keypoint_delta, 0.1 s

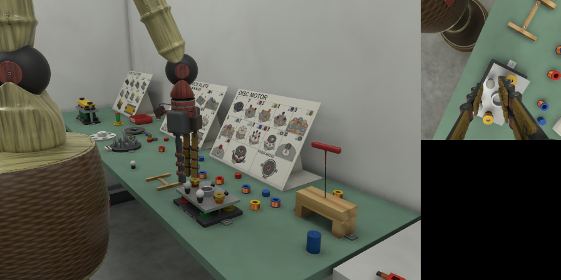R -71 342 861, 1 100 0, 46 -1 89, 32. Base. Camera 449, 0 28 96, 100 1 0

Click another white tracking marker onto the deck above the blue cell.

R484488523499500501502500500
